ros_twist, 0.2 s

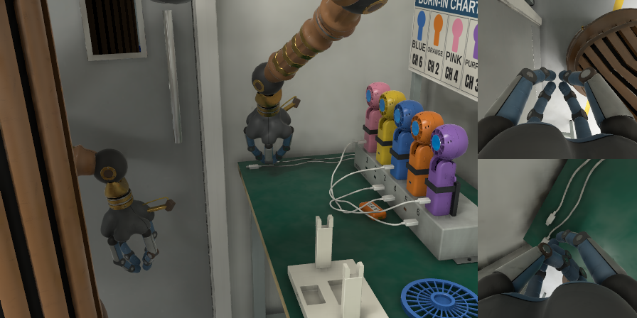R 634 293 839, 24 31 -92, -57 -72 -39, 0, tips 0 35 115, 10 0 179, -1 -7 140, -10 0 179. L 205 280 671, 16 0 -99, 34 -94 6, 16, tips 0 18 179, 18 0 178, 0 -18 179, -17 0 178. Base. Camera -193 -755 1386, 52 76 -38, 81 -58 -4

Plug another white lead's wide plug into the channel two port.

right_twist: {linear: {x: 0.053, y: 0.070, z: -0.034}, angular: {x: -0.01, y: 0.02, z: -0.18}}
right_gripper: {position: 0.000}
right_thumb: {thumb_x: 0.000, thumb_y: 0.000, thumb_z: -0.005}
right_index: {index_x: 0.000, index_y: 0.000, index_z: 0.000}
right_middle: {middle_x: 0.000, middle_y: 0.000, middle_z: 0.000}
right_ring: {ring_x: 0.000, ring_y: 0.000, ring_z: 0.000}
left_twist: {linear: {x: 0.000, y: 0.002, z: -0.001}, angular: {x: 0.00, y: 0.00, z: 0.00}}
left_gripper: {position: 0.016}
left_thumb: {thumb_x: 0.000, thumb_y: 0.000, thumb_z: 0.000}
left_index: {index_x: 0.000, index_y: 0.000, index_z: 0.000}
left_middle: {middle_x: 0.000, middle_y: 0.000, middle_z: 0.000}
left_ring: {ring_x: 0.000, ring_y: 0.000, ring_z: 0.000}
cmd_vel: {linear: {x: 0.000, y: 0.000}, angular: {z: 0.00}}
